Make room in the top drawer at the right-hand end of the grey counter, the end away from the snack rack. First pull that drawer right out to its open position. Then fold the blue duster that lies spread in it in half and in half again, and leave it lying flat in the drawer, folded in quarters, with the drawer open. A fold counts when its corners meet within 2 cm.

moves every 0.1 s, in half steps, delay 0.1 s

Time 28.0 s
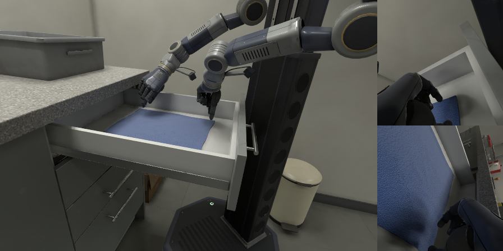C524 R463568444456589515467500406022t515521624i515572625m506544575r490541566l478539560e555478455 L526567424500600500501500400022t515479624i515427625m507457574r490460566l478461560e581494354

R487524502 L499524497
R491518501 L501518498
L501510498
R500502500
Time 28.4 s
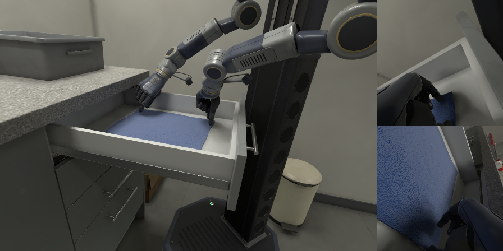C524 R461572444456589515467500406022t515521624i515572625m506544575r490541566l478539560e551482454 L525572424500600500501500400022t515479624i515427625m507457574r490460566l478461560e579495353

hold
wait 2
R500500500 L502502501
R500502500 L503504499
R500504500 L501506498
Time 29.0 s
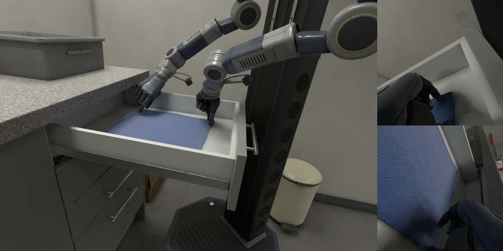C524 R461573444456589515467500406022t515521624i515572625m506544575r490541566l478539560e551482454 L526573424500600500501500400022t515479624i515427625m507457574r490460566l478461560e578495353

L500506500
hold
Lt500499500i500501500
Lt500494499i500506499m500500499r500500499l501500499
Lt501489498i501511498m500500497r500500497l501500497
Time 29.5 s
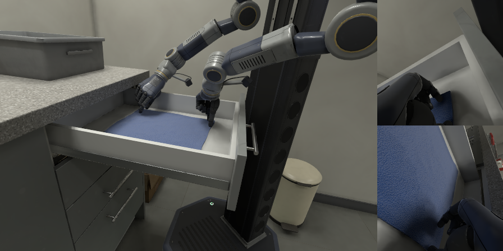C524 R460573445456589515467500406022t515521624i515572625m506544575r490541566l478539560e550482454 L525574424500600500501500400022t515479624i515427625m507457574r490460566l478461560e578495352

Lt501488498i502512498
Lt500495499i500505499m500500497r500500497
R498502499 L501502498t499509502i499491502m500500502r500500502l500500502
L503506499r500500502l500500502
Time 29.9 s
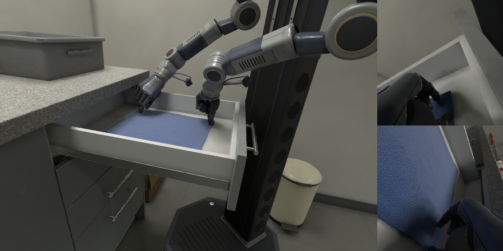C524 R460573445456589515467500406022t515521624i515572625m506544575r490541566l478539560e550482454 L525574424500600500501500400005t516468622i517439623m507457571r490460563l479461557e578495352

R503498499 L500498500
Li500495501m499500502r500500501l500500501
Lt500504500
Lt500501500i500499500
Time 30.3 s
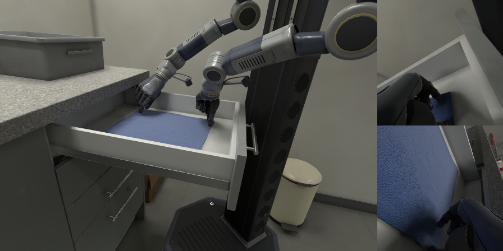C524 R461573445456589515467500406022t515521624i515572625m506544575r490541566l478539560e550482454 L525574424500600500501500400021t515479624i515428626m506457574r490460566l479461559e578495352

hold
R500500500 L501502498
R498502499 L501504498
R498502499 L500504500
R500504500 L500504500
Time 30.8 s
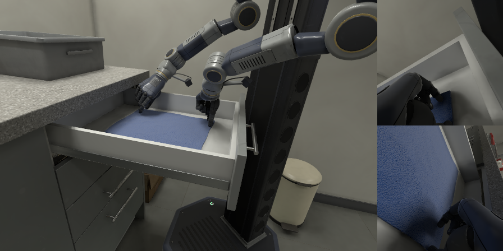C524 R460574445456589515467500406022t515521624i515572625m506544575r490541566l478539560e550483454 L525574424500600500501500400022t515479624i516427626m506457575r490460566l479461560e577495352

L501504498i499500500
Lt500499500
R500500500
hold
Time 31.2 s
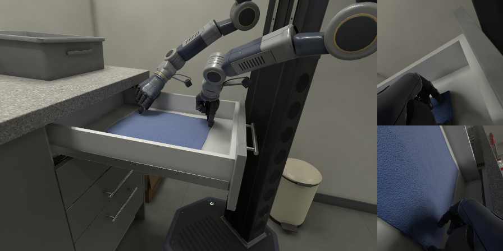C524 R460574445456589515467500406022t515521624i515572625m506544575r490541566l478539560e550483454 L525574424500600500501500400022t515479624i515428625m506457575r490460566l479461560e577495352

Ri500501500 Li499499500
R500502500 L501504498
R497504501i499501500
R497504501 L501506498
R497506501
Rt500500501 Lt501499500
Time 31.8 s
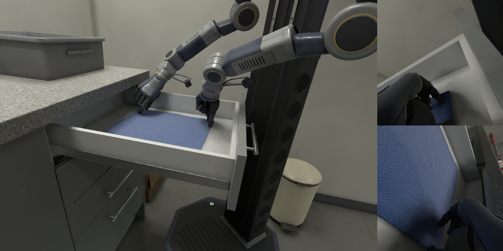C524 R460574445456589515467500406022t515521624i515572625m506544575r490541566l478539560e549483454 L525574424500600500501500400022t515479624i515428625m506457575r490460566l479461560e577495352

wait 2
Li500499500
hold
Rt501506500i501496501 Lt500494500i500505500
Lt500495500
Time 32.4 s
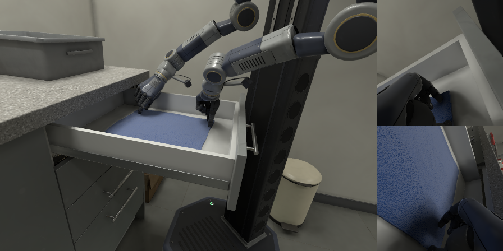C524 R460574445456589515467500406021t514522625i515572625m506544575r490541566l478539560e549483454 L525574424500600500501500400022t515479624i515428625m506457575r490460566l479461560e577495352

Rt501506500i501495500 Lt500495500
Rt500506500i500493500 Lt500495500i500506500
Rt500505500i500492500 Li500506500
Rt500505500 Lt500495500i500506500
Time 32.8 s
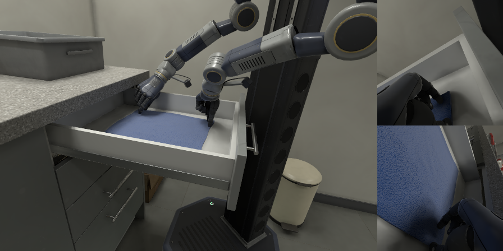C524 R460574445456588515467500405011t514529625i514568626m506544574r490541566l478539560e549483454 L525574424500600500501500400014t514474625i515432626m506457574r490460566l479461560e577495352

Rt501506499i501491499 Lt501495500i501507500
Rt501506500i502490499 Lt501495500i501507500
Ri501491499 Lt500495500i501508500
Rt500504500i501493500 Lt500495499i501508499
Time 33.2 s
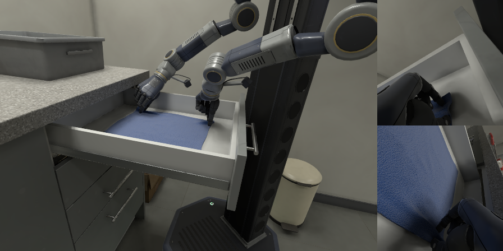C524 R459574445456588515467499406002t515535625i515560626m506544574r490541566l478539560e549483454 L525574424499600500501500400007t515469625i515438626m506457575r490460566l479461560e577495352

Rt500506500i501493500 Lt500494500i501509499
Ri500498499 Li501509499
Rt500508499 Lt500496500
Rt502519493i504478492m500500498r500500499l501500499 Lt500494500i501508499
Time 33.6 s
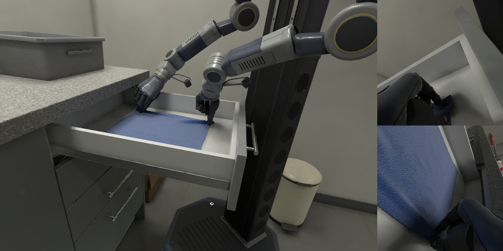C524 R460574445456588515467499406001t515536626i515560627m506544575r490541566l478539560e549483454 L525574424499600500501500400000t515465625i516444626m506457575r490460566l479461560e577495352

Rt504532485i507463484m500500497r500500497l501500497 Lt500493499i500503499
Rt506540476i510454474m500500497 Lt500493499
Ri509457473m500500497r500500497 Lt501488496i502513496m500500499
Rm500500497r500500497l501501497 Lt503473488i505528487m501500497r500500498l500499498
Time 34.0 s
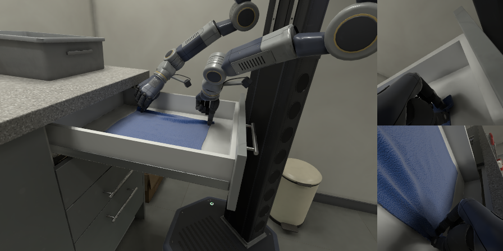C524 R459574444456588515467499405000t515538625i516553626m506544572r490540563l479539557e549483454 L525574424499600500501500400000t515464626i516446626m506457575r490460566l479461560e577495352

Rt506543475m500500497 Lt506460478i509541475r500500497l501500497
Ri509458473m500500497r500500497 Lt506457475i510543472m500500497
R501502503m500500497r500500497l500500498 L503500499m500500497r500500497l501499497
R500490500m500500497l500500498 L503490497m500500497r500500497l501500498
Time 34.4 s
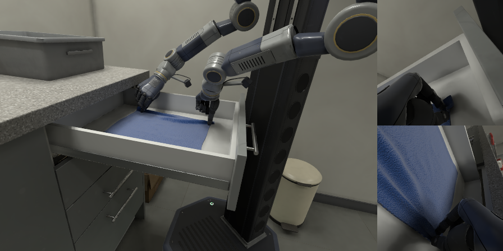C524 R460574445456589515467500406000t515538625i516553626m506544567r490540560l479540554e549483454 L525574424499600500501500400000t515462625i516447626m506457571r490460563l479461556e577495352

R499474496m500500497r500501497l500500498 L502476494m500500497l500500498
R499458491m500500497l500501498 L501458492m500500497r500500497l500500498
R499448485 L499448485m500500497l500500498
R498444476m500501498r499501499 L498444476m500500497r500499497l500499498
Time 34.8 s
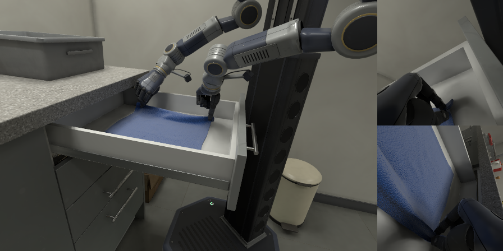C524 R459567444456589515467500406000t515538625i516553626m506544564r490541557l479540552e552481455 L525567423500600500501500400000t515462625i516447626m506457567r490460560l479460554e581494354

R494448473l500501499 L497448472m500500497l500499498
R494454475r499501499 L498454474
R497462478r500502499 L497462478m500499498r500499499
R498472482 L499472483l500499499
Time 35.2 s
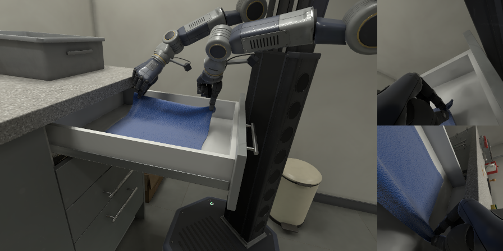C524 R458556438456589515467500406000t515538625i516553626m506545563r490542556l478542551e556477456 L524555417499600500501500400000t515462625i516447626m506456564r490459557l479459552e588492357

R498482489 L499482489r499499499
R499492496 Lm500499499r499499499
hold
Lr500498499
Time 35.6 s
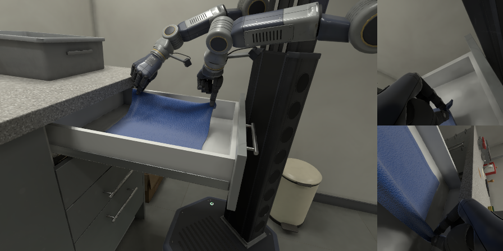C524 R458553436456589515467500406000t515538625i516553626m506545563r490543556l478542551e557477456 L524553415500600500501500400000t515462625i516447626m506455563r490458556l478458551e589491357

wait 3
L501500498
hold
hold
R497498484 L496498486
R493496466 L493496470
R486494449 L488494454
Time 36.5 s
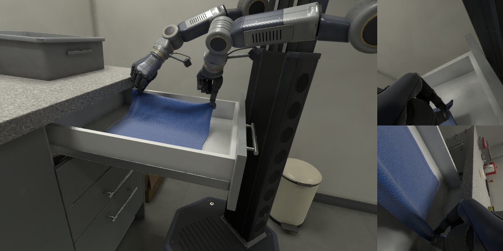C524 R458553434456589515467500405000t515538625i516553626m506545563r490543556l478542551e556477455 L523553413500600500501500400000t515462625i516447626m506455562r490457556l478458551e590491357

R481492437 L484494442
R481494432 L482496435
R481496430 L482498435
R481502430 L482504435
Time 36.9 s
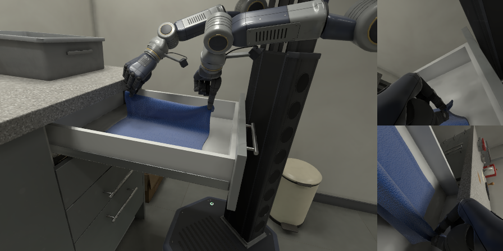C524 R454552422456589515467500406000t515538625i516553626m506545563r490543556l478542551e554480452 L520552402500600500501500400000t515462625i516447626m506455562r490457556l478458551e590491358

R481508430 L482510435
R481512430 L481516437
R483518433 L483522439
R484532440 L487534445
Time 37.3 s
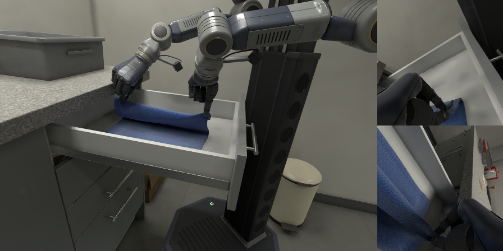C524 R450554407457589516467501406000t515538625i517553626m506545563r490543556l478542551e549485446 L516554388500600500501500400000t515462625i516447626m506455562r490457556l478458551e587492358

R486544447t505540478i508460476 L488546454
R489548458t505537481i508463479 L489546463
R492544468t504533484i507467483 L491542470
R495534477497500501500t504530486i506471485 L496534480
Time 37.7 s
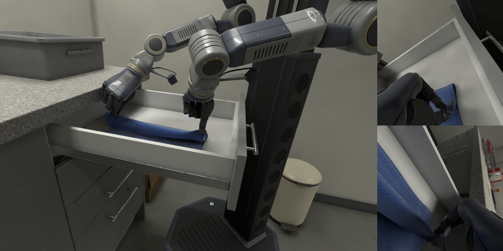C524 R447563395456589516467501406000t515538625i517553626m506545563r490543556l478542550e541489443 L513563378500600500501500400000t515462625i516447626m506455562r490457556l478458551e583493357

R497526484t503527489i505475488m500500499 L496524486
R501514492t502525491i504478490 L498512493
hold
hold
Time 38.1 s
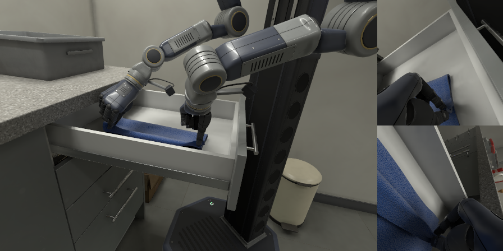C524 R445569392456588515467500406000t515537625i516553626m506545562r490543556l478542551e537491442 L512568374500600500501500400000t515462625i516447626m506455562r490457556l478458551e580494356

Rm500500501
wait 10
Lt506458476
hold
hold
hold
hold
hold
R503486509 L505488510
R506472521e522490499 L508472520
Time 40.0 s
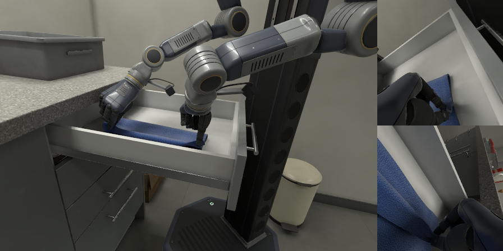C524 R446568392456589515467500406000t515537626i517553626m506545563r490543556l478542551e537491442 L512568374500600500501500400000t515462625i516447626m506455562r490457556l478458551e580494356

R510458533 L511458531
R511448542 L514450541
R513444549t503528488i505473487 L514446545
R512450546t504532485i506469484 L512448540e520492511
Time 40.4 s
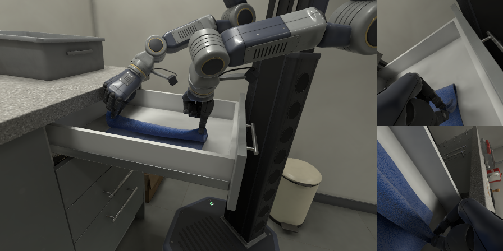C524 R447560398456588515467500406000t515537626i517553626m506545563r490543556l478542551e543488444 L514560380500600500501500400000t515462625i516447626m506455562r490457556l478458551e584493358

R506474521t504536482i507465481 L503474509
R497502491t505539479i508462478 L495506477
R491530465t505538480i508463479 L489532458
R488548454t504531486i506471485m500501499r500500499 L486546453
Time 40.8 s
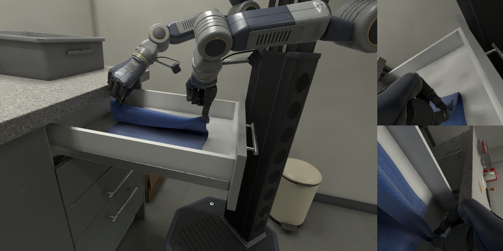C524 R448555402456589515467499406000t515537626i516552626m506545563r490543556l478542550e545487444 L515555382500600500501500400000t515462625i516447626m506455562r490457556l478458551e585492359

R489550458t502524490i504478490 L489550458
R492546468t503528488i505474487m500500499 L492546468
R493536477t503527489i505474488 L495536477
R498526482t502524490i504477490 L497526484
